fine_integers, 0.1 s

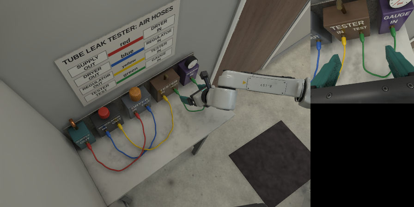R 932 -77 169, 65 -1 -76, -1 -100 0, 90. Camera 626 328 1041, 37 -25 -90, -58 -82 -1
93208,-7667,16870,29457,-142,10843,9004

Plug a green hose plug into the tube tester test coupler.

91151,-7655,19430,29459,-140,10840,9400
